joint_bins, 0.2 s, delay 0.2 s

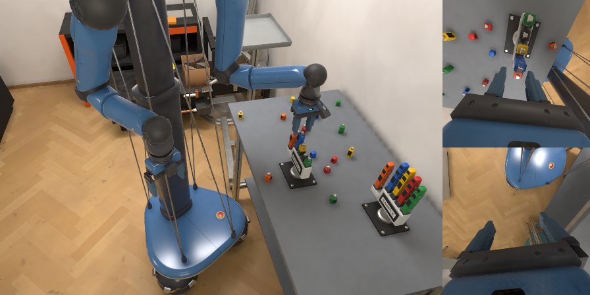R joints -5 -37 138 0 -101 5, 210 -205 989, 0 0 -100, 0 100 0, 94. L joints 19 -11 122 1 -110 132, 345 304 992, 1 -1 -100, -48 -88 0, 42. Torso joints 839. Base. Camera 762 -500 1770, -50 48 -72, 68 73 1

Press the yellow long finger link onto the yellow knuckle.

128 128 128 128 128 128 255 147 144 101 133 144 133 114 128 128 128 128
